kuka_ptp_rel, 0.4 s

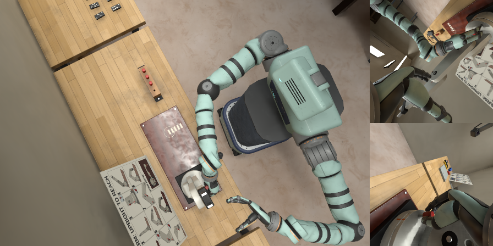R joints 103 8 -61 65 96 -68 -10, 535 232 907, 34 5 -94, -15 99 0, 11, tips 13 26 105, 18 50 105, 3 50 106. L joints -9 83 49 127 128 -28 -101, 493 324 1125, 100 -5 0, 5 100 -1, 81, tips 13 11 103, 18 -89 104, 3 -89 105. Torso joints 141. Base. Camera 591 94 2055, -5 -14 -99, -94 34 0

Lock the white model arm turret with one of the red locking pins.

R: PTP_REL {A1 -0.82, A2 -0.02, A3 -0.33, A4 0.37, A5 -0.82, A6 0.58, A7 -0.07}
R: GRIP(7.8)
